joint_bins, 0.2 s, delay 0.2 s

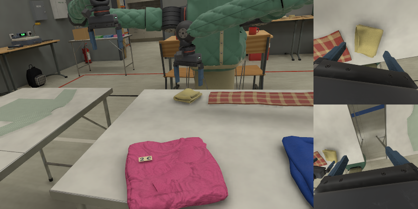R joints 112 73 -97 121 -78 99 -132, 616 -411 985, 0 0 -100, 0 -100 0, 110. L joints 103 20 -106 123 -86 73 -105, 534 -90 804, -1 0 -100, -44 -90 0, 110. Torso joints 498. Camera 1481 51 1100, -88 -28 -38, -26 96 -9

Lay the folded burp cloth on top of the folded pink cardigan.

128 128 128 128 128 128 128 255 126 127 126 127 125 127 127 255 128
